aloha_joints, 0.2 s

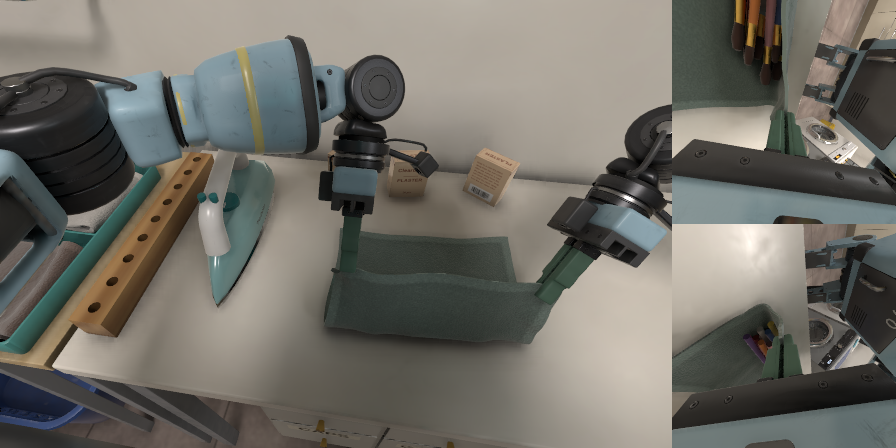R joints 125 48 -107 89 -43 89 -47, 448 -220 915, -54 43 -72, -80 0 60, 3. L joints 120 11 -94 73 125 -104 -25, 446 32 930, -61 0 -79, -79 0 61, 2. Torso joints 382. Base. Head 9 49. Camera 201 12 1281, 65 10 -75, 15 -99 0
[2.087, 0.199, -1.645, 1.280, 2.187, -1.808, -0.438, 0.02, 2.181, 0.840, -1.870, 1.558, -0.745, 1.547, -0.813, 0.02, 0.382, 0.000, 0.000, 0.000, 0.152, 0.849]

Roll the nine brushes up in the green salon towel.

[2.081, 0.183, -1.644, 1.233, 2.180, -1.825, -0.465, 0.04, 2.168, 0.815, -1.866, 1.504, -0.735, 1.571, -0.831, 0.00, 0.382, 0.000, 0.000, 0.000, 0.154, 0.849]
